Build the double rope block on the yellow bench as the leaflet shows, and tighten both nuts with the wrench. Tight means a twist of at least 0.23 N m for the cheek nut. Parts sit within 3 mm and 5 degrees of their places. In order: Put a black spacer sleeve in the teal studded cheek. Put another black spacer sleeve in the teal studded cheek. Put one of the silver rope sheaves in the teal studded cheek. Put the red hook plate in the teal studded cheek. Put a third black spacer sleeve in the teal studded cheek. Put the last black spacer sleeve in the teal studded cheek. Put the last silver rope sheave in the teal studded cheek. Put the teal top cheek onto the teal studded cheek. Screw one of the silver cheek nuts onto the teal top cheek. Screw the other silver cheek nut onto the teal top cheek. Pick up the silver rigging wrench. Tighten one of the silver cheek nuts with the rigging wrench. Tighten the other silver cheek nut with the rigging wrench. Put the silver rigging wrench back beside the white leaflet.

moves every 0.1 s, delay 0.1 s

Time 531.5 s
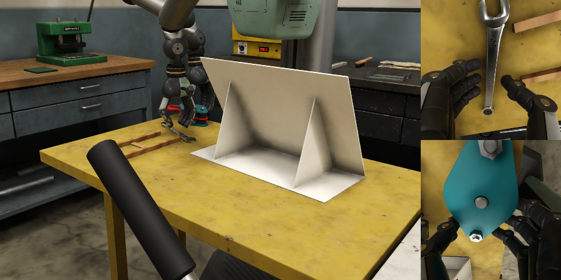C519 R494589595511599491559501581057t500447645i523537647m500523648r477506647e430492642 L474593563500600500413500451027t500523645i523478647m500479647r477479647e494486502

Rm500491499
Rm500493499
Rm500493500
Rm500493499
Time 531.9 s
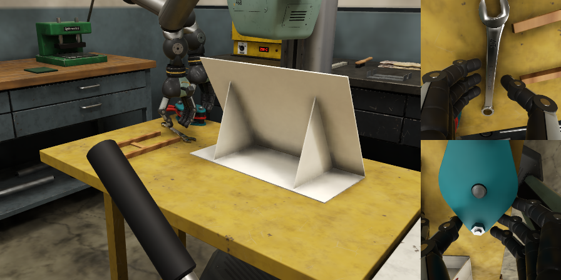C519 R494588594511599491559501581048t500449645i523536647m500515647r477505647e430491641 L474593563500600500413500451027t500523645i523478647m500479647r477479647e494486502

Rm500493500
Rm500493499
Rm500493499
Rt500506500i500498500m500497499r500498499
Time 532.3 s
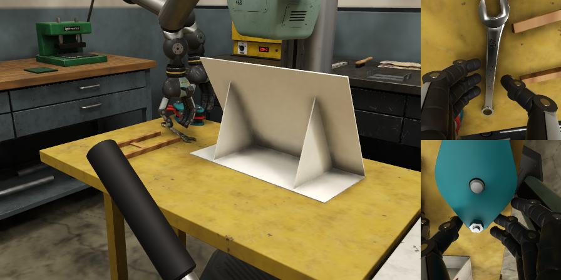C519 R494588594511599491559501581042t500450645i523536647m500510648r477505647e430491641 L474593563500600500413500451027t500523645i523478647m500479647r477479647e494486502

Rt500510500i500495499m500496498r500496498
Rt500504500i500496500m500497500r500500499
Rt500505500i500495500m500496500
Rt500505500i500495500m500497500r500502501
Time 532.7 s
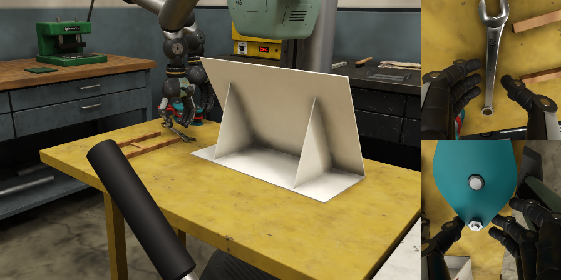C519 R493588594511599491559501581035t500454645i523533646m500507647r477502646e430491641 L474593563500600500413500451027t500523645i523478647m500479647r477479647e494486502

Rt500505500i500495500
Rt500505500i500495500
Rt500505500i500495500
Ri500495500
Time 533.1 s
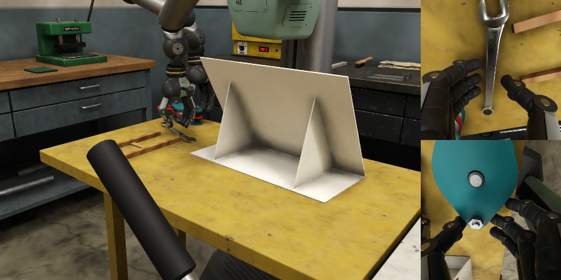C519 R493588594511599491558501581031t500457645i523528647m500506647r477504647e430491641 L474593563500600500413500451027t500523645i523478647m500479647r477479647e494486502

Rt500505500i500495500
Ri500495500
Ri500495500
Rt500505500i500494500
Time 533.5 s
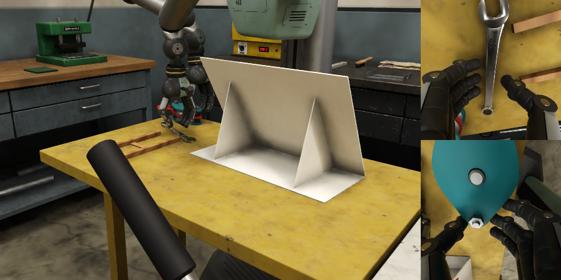C519 R493588594511599491558501581029t500458645i523523647m500506647r477504647e430491641 L474593563500600500413500451027t500523645i523478647m500479647r477479647e494486502

Ri500494500
Ri500493499
Rt500505499i500493499
Rt500505499i500492499
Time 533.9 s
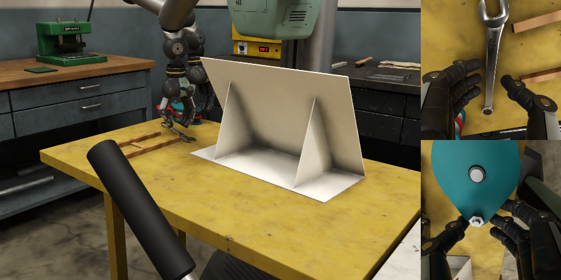C519 R493589594511599491558501581027t500460646i523519648m500505647r477504647e430491641 L474593563500600500413500451027t500523645i523478647m500479647r477479647e494486502

Rt500505499i500493499
Rt500505500i500493499
Rt500505500i500492499
Rt500505500i500492499
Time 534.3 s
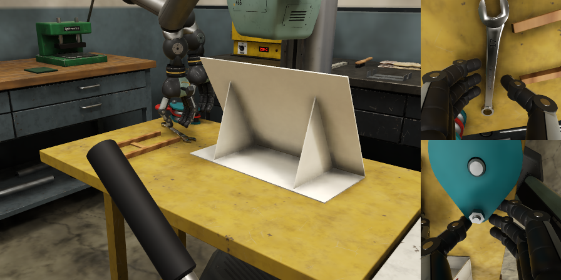C519 R493589594511599491558501581022t500464645i523513648m500504647r477504647e430491641 L474593563500600500413500451027t500523645i523478647m500479647r477479647e494486502

Rt500505500i500492499
Rt500505500
Rt500505500
Rt500508500i500512498m500514500r500515500
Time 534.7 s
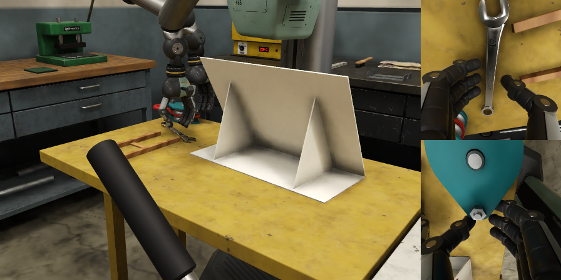C519 R493589594511599491559501581017t500469645i523509649m500504647r477504647e430491641 L474593563500600500413500451027t500523645i523478647m500479647r477479647e494486502

Rt500503500i500516498m500518499r500514499
Rt500498500i500516498m500515499r500519500
Rt500493500i500515499m500518500r500518500 L501499500
Rt500490500i500514500m500517501r500518501
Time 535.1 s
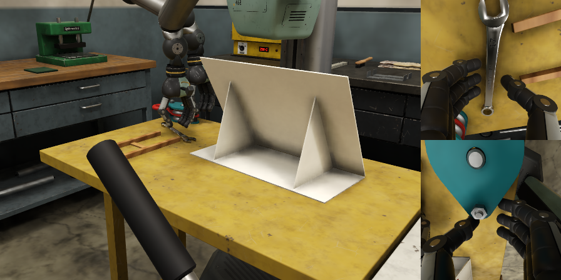C519 R493589595511599491559501581026t500474645i523521647m500518646r477517646e430491642 L474593563500600500413500451027t500523645i523478647m500479647r477479647e494486502

Rt500488500i500514500m500517500r500516500
Rt500488500i500513500m500514500r500514500
Rt500487500i500512500m500513500r500513500
Rt500487500i500512500m500512500r500512500
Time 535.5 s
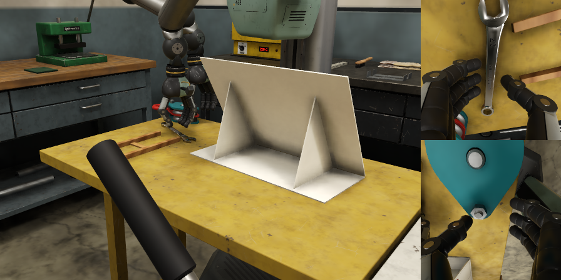C519 R493589595511599491559501581056t500463645i523537647m500536647r477537647e430491641 L474593563500600500413500451027t500523645i523478647m500479647r477479647e494486502

Rt500487500i500512500m500512500r500512500
Rt500487500i500512500m500512500r500512500
Rt500488500i500511500m500511500r500511500
hold
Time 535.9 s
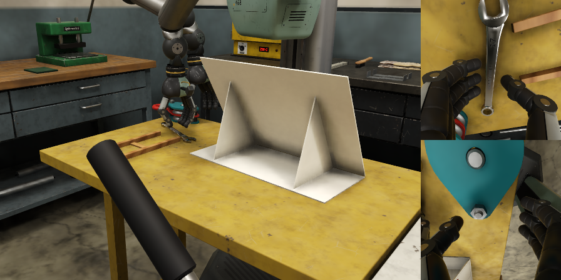C519 R493589595511599491559501581084t500449645i523551647m500551647r477551647e430491641 L474593563500600500413500451027t500523645i523478647m500479647r477479647e494486501

hold
hold
hold
hold
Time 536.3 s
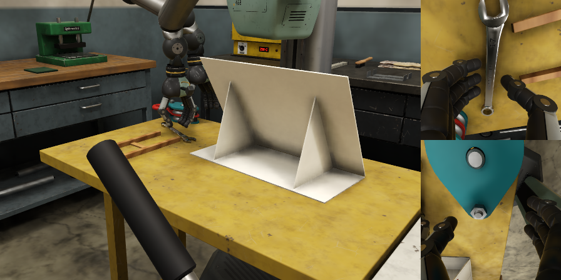C519 R493589595511599491559501581098t500441645i523557647m500558647r477558647e430491641 L474593563500600500413500451027t500523645i523478647m500479647r477479647e494486501

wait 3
L501501500
L501504500
L502506500
L502507500
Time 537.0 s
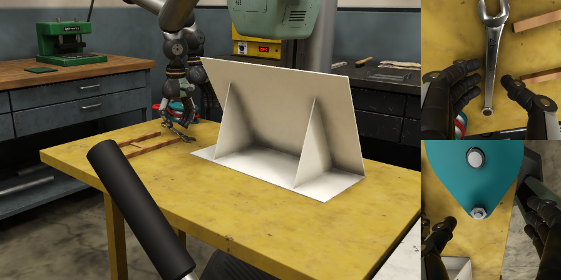C519 R493589595511599491559501581099t500441645i523558647m500558647r477558647e430491641 L474594563500600500413500451027t500523645i523478647m500479647r477479647e494487502

L501508500
L502508500499500500500e498503504
Re499496500 L502506500
L501504500
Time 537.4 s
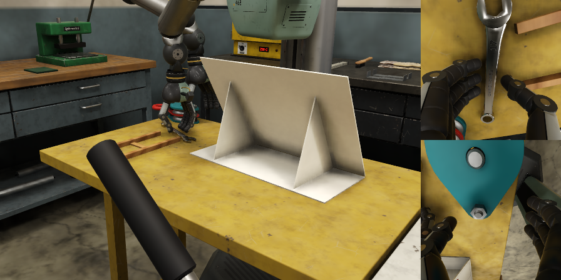C519 R493589595511599491559501581099t500441645i523558647m500558647r477558647e430491641 L474598563500600499413500452027t500523645i523478647m500479647r477479647e493488503

L501504500
L502503500
Lm500499500
hold
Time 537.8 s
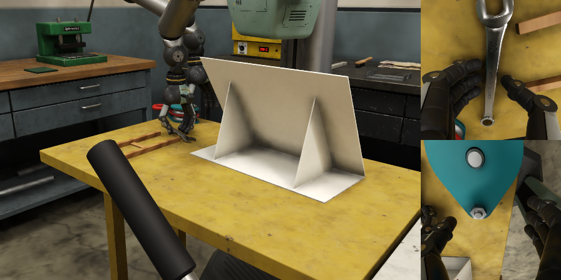C519 R493589595511599491559501581099t500441645i523558647m500558647r477558647e430490641 L474599563500600499413499451026t500523645i523479646m500479646r477479646e493489503

hold
Lt500497500i500503500m500503500r500503500
Lt500495500i500505500m500504500r500504500
hold
Lt500495500i500505500m500504500r500504500
Lt500495500i500504500m500504500r500504500
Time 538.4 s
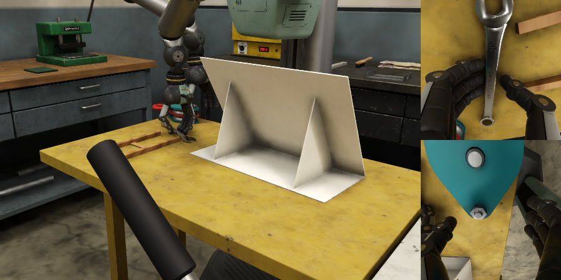C519 R493589595511599491559501581099t500441645i523558647m500558647r477558647e430490641 L474599563499600499413499451021t500521645i523482646m500482646r477482646e493489503

Lt500495500i500504500m500504500r500504500
Lt500495500i500505500m500504500r500504500
Lt500495500i500505500m500504500r500504500
L503501500t500497500i500500501m500504500r500504500
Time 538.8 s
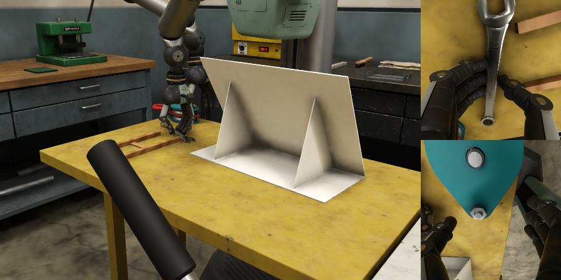C519 R493589595511599491559501581099t500441645i523558647m500558647r477558647e430490641 L474599563499600499413499451014t500518645i523486647m500486646r477486646e493489504

L503499500t500499500i500499500m500499500r500505500
L502496500t500496498i500502499m500501499r500500499
L501493500t500493497i500504498m500502499r500501499
L501492500m500503499r500501499
L501492500t500494498i500503499r500502499
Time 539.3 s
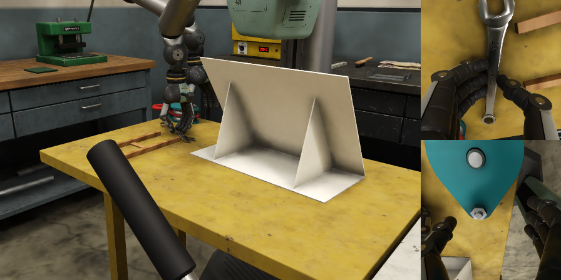C519 R493589595511599491559500581099t500441645i523558647m500558647r477558647e430490641 L474597564500600499413499451010t500515644i523488646m500488646r477489646e493488503

L501492499t500503502i500498501m500499501r500499501
L501493499t500501502i500501501m500502501r500502501
L501495500t500499502i500503501m500503501r500503501
L501496500t500496500m500505500r500505500
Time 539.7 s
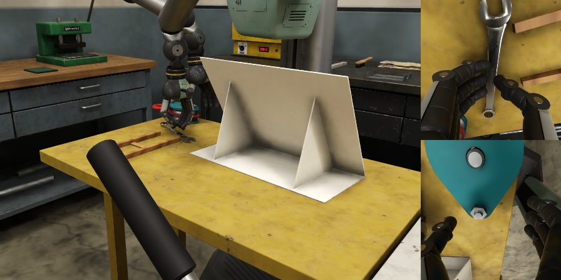C519 R493589595511599491559501581099t500441645i523558647m500558647r477558647e430490641 L474594563500600499413499451007t500513644i523489646m500489646r477489646e493486503

Lt500495500i500505500m500505500r500505500
Lt500495500i500504500m500505500r500505500
Lt500496500m500503500r500503500
Lt500498499m500502499
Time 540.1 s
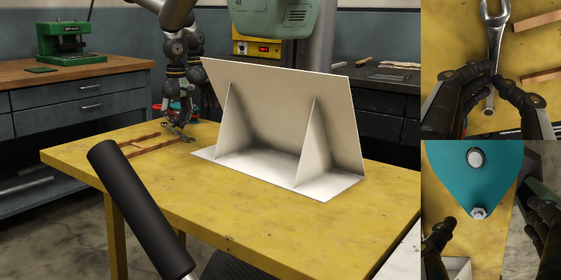C519 R493589595511599491559501581099t500441645i523558647m500558647r477558647e430490641 L474593563500600499413499451000t500510645i523494647m500494647r477494647e493485502

R501498500 Lt500495498i500503499m500505498r500503499
R501496500500499500500 Lt500491496i500504498m500507497r500504498
R500492501 Li500504498r500504498
R500488501501498501500
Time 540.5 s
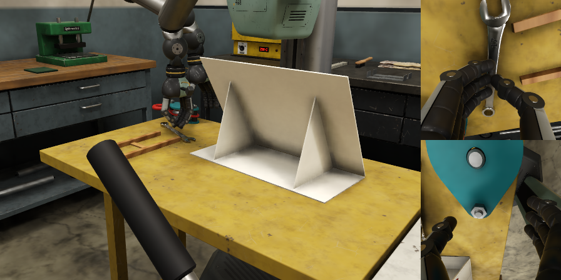C519 R493588595511599492558500581099t500441645i523558647m500558647r477558647e430490641 L474593563500600499413499451000t500508645i523497646m500494647r477497646e493485502

R497487502501497502500
R492488504502494502500
R487491507502492502500 Lr500501500
R483496509502491503500
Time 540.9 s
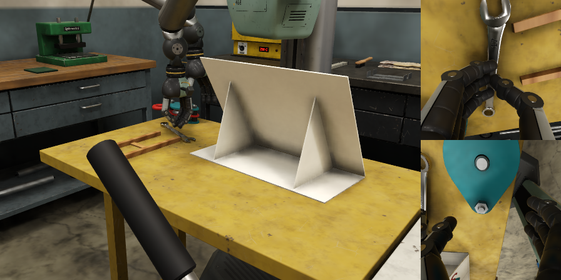C519 R491583596510599494554500584099t500441645i523558647m500558647r477558647e430484641 L474593563500600499413499451000t500506644i523499645m500493647r477500645e493485503

R482499509502491503500
R481500509501491503500
R481500509501491503500
R482500509501492503500 L502499500i500501500
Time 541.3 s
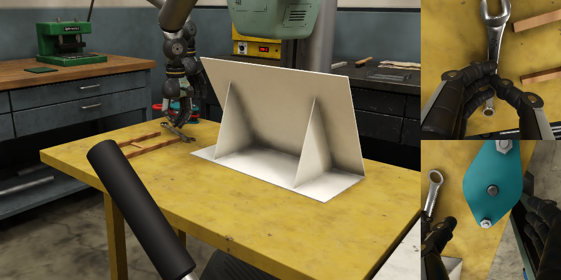C519 R482582600506600497541500591099t500441645i523558647m500558647r477558647e430481648 L474593563500600499413499451000t500506644i523499645m500493647r477500645e493485502

R483501508501492503500
R485501507501492503500
R489500506501494503500
R492499504501496502500
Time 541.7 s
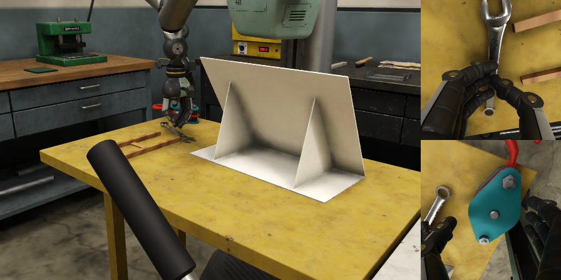C519 R474583604502600499529500596099t500441645i523558647m500558647r477558647e430480655 L474593564500600499413499451000t500506644i523500645m500493647r477500645e493485502

R495499502501497501500
hold
R501499500500500501500
hold
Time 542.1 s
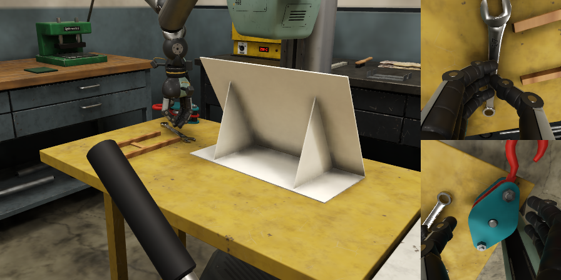C519 R471583605501600500525500597099t500441645i523558647m500558647r477558647e430479657 L474593563500600499413499451000t500506644i523500645m500493647r477500645e493485502

hold
Lt500494498i500498501m500506498r500498501
Lt500506503i500480507m500493503r500480507
Lt500530508i500443507m500473506r500443507
Lt500554505i500419495m500449503r500419495
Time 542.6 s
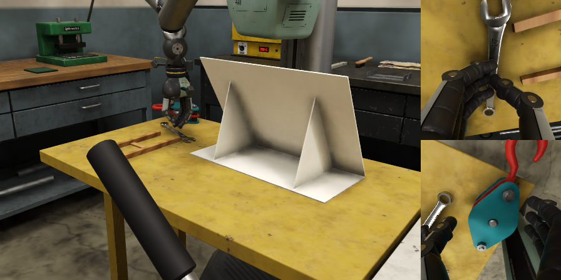C519 R471583605500600500525500597099t500441645i523558647m500558647r477558647e430479656 L474593563500600499413499451000t500507645i523496647m500492648r477497647e493485502

Lt500561499i500419480m500444498r500419480
Lt500545495m500461495
Lt500528493i500474485m500475493
Lt500514495i500488491m500488496r500488491
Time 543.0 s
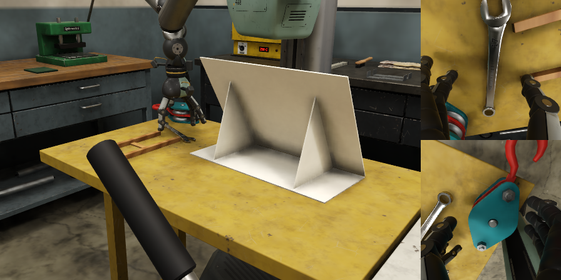C519 R471583605500600500525500597099t500441645i523558647m500558647r477558647e430479656 L474593563500600499413499451105t500561650i523409638m500438651r477409638e493485502

Lt500508497r500494495
Lt500502498m500501499
L501500499501499500500t500496499m500506500
L501500499501499499500t500492500m500509500
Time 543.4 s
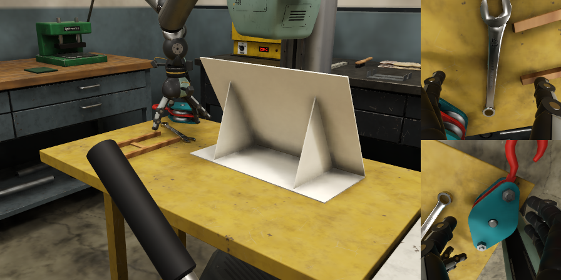C519 R471583605500600500525500597099t500441645i523558647m500558647r477558647e430479656 L474593563500600499413499451126t500574646i523398630m500427647r477398630e493485502

L501500500t500490500m500510500
L501500500501500499500t500490500m500511500
R501500500 L501500500501500498500t500492499m500511499
L501500499501500498500t500493499m500511499
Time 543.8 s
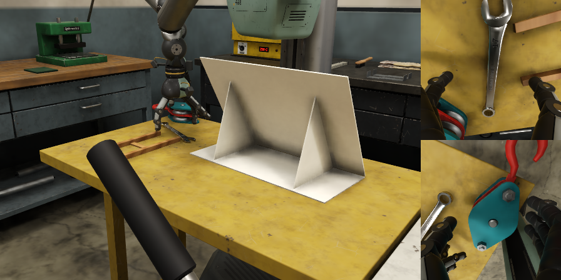C519 R471583605500600500525500597099t500441645i523558647m500558647r477558647e430479656 L474594563501600501413502451106t500564646i523398629m500440647r477400631e494486502

L501500499501500499500t500494500m500511500
L501499499501500499500t500494500m500511499
L502499500501500499500t500493500m500511494
L501500499501500499500t500491499m500512489
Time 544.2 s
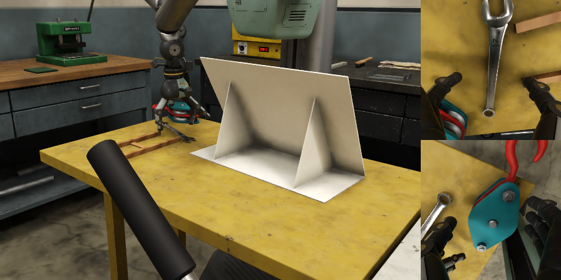C519 R471583605500600500525500597099t500441645i523558647m500558647r477558647e430479656 L474594563504600502413505451086t500557645i523398629m500453646r477400631e494486501

L501500499501500498500t500491500m500511486
Lt500491497m500510490
L501500499501499499500t500491494m500510494
L501500499501499499500t500491491m500510498
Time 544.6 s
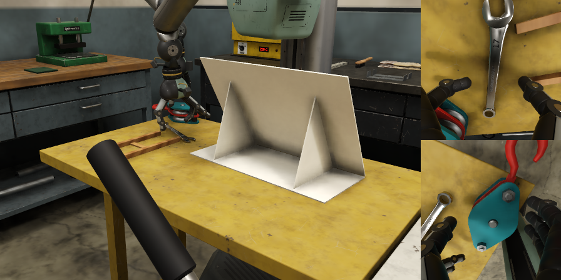C519 R471583605500600500525500597099t500441645i523558647m500558647r477558647e430479656 L474594563506600503413507451062t500548645i523398629m500468633r477400631e494487501

Lt500491488m500506499
Lt500490489m500505500
Lt500490492
Lt500492496
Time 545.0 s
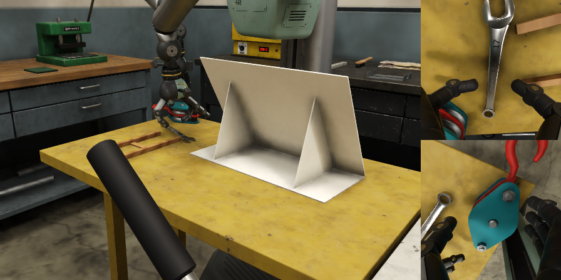C519 R471583605500600500525500597099t500441645i523558647m500558647r477558647e430479656 L474594563507600504414508450041t500535633i523398629m500476631r477400631e495487500

Lt500493499
Lt500494500
L502502500r500497497
L502504500
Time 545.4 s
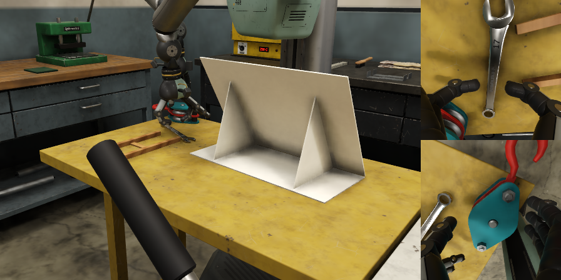C519 R471583605500600500525500597099t500441645i523558647m500558647r477558647e430479656 L474594563507600504414508450031t500527629i523398629m500478631r477400631e495487500

L501506500
L501508500r500496497
L501508500
L501507499r500497498
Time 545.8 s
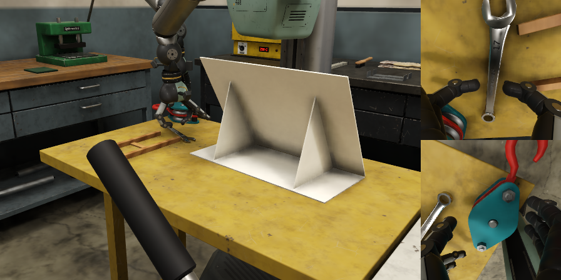C519 R471583605500600500525500597099t500441645i523558647m500558647r477558647e430479656 L474597563507600504414509450028t500524629i523398629m500478631r477400631e494489501

L501506499
L502505500
L502504500r500501501
L501502500
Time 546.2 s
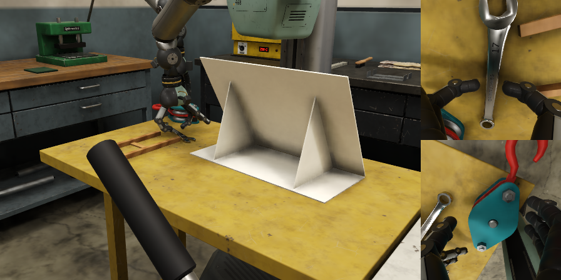C519 R471583605500600500525500597099t500441645i523558647m500558647r477558647e430479656 L474600563507600504414508450028t500524629i523398629m500478631r477397629e494491501

hold
hold
L502501500m500501500
L502503499500501500500t500499500m500502499
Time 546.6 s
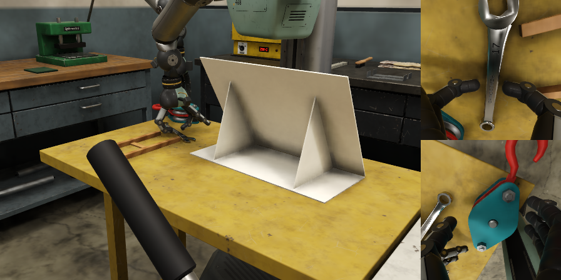C519 R471583605500600500525500597099t500441645i523558647m500558647r477558647e430479656 L474601563507600504414508450028t500524629i523398629m500478631r477398629e494491502

L502503499t500497499i500501501m500505498r500501501
L502502500t500500501i500500499m500501500r500500499
L502502500t500498499i500501500m500503499r500501500
L502502499t500500501i500499499m500499501r500499499
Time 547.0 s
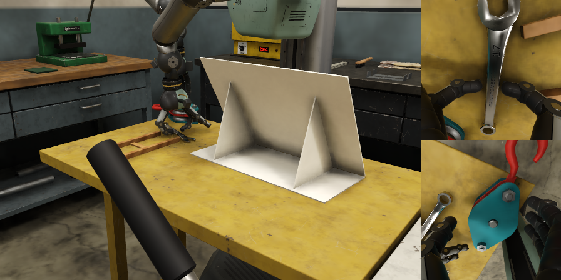C519 R471583605500600500525500597099t500441645i523558647m500558647r477558647e430479656 L474602563508600504413509451024t500523629i523399631m500481630r477399631e494492502

Lt500499500
Li500497498r500498498
Li500496496r500496496
Lt500499501i500498498
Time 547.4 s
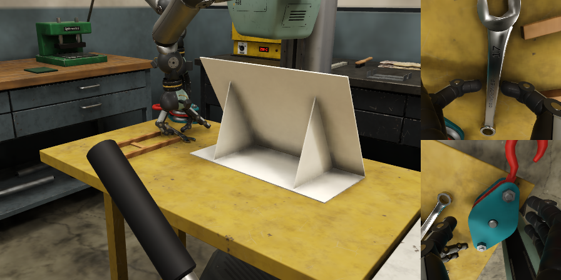C519 R471583605500600500525500597099t500441645i523558647m500558647r477558647e430479656 L475603563507600504413508451023t500522628i523399631m500481631r477401632e494493502

Lt500498501m500502500r500496497
Lt500495501m500505500
hold
Lt500496500m500505500
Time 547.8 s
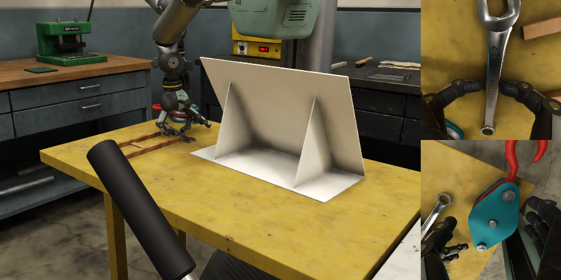C519 R471583605500600500525500597099t500441645i523558647m500558647r477558647e430479656 L474603563507600504413508451018t500519629i523398629m500483631r477398630e494493502

Lt500502500m500505500
Lm500502500
Lt500500499i500501501m500503498r500501501
Lt500497499i500505505m500504497r500504504
Lt500497499i500506505r500506505
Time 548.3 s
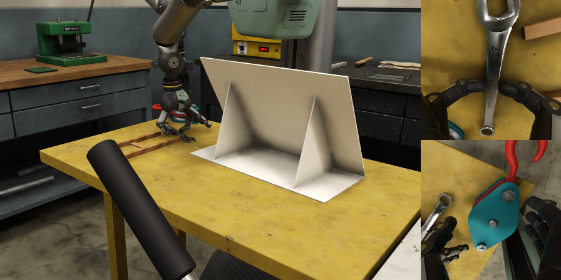C519 R471583605500600500525500597099t500441645i523558647m500558647r477558647e430479656 L475603563507600504413508451014t500519628i523398629m500487631r477397629e494493502

Lt500496499i500506505m500504498r500506505
Lt500497499i500506504m500504499r500505504
Li500506504
Li500506504
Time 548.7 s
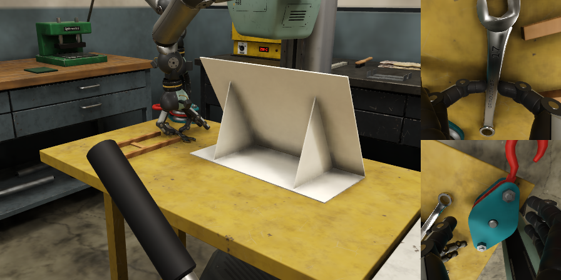C519 R471583605500600500525500597099t500441645i523558647m500558647r477558647e430479656 L475603563507600504413508451012t500518628i523404635m500487629r477406636e494493502

Li500506504r500499499
L501498500
L501497500
L501495500
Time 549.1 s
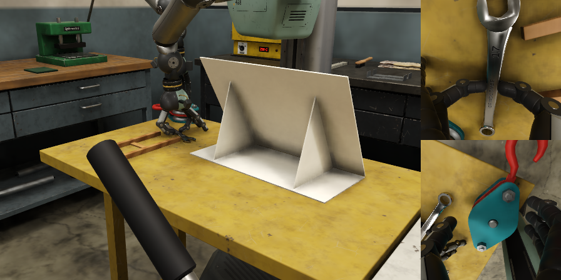C519 R471583605500600500525500597099t500441645i523558647m500558647r477558647e430479656 L475602563508600504413509451012t500517628i523411639m500488630r477409638e494493502

L501492500t500496499i500502501m500506498r500498498
L501490500t500495498i500504502m500507497r500499499
L501490500i500506503r500499500
L501490500t500495498i500507503m500508496r500499499
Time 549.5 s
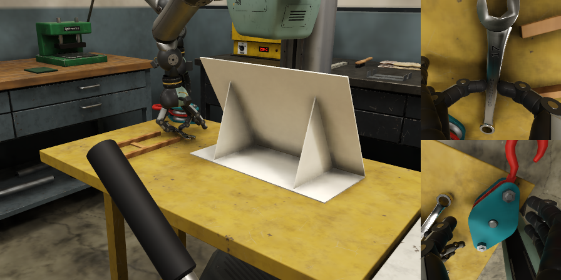C519 R471583605500600500525500597099t500441645i523558647m500558647r477558647e430479656 L474600563507600504413508451011t500517629i523414641m500488631r477411640e494491501

L500490499i500506503r500499499
L500492499r500501501
L501494499r500504503
hold
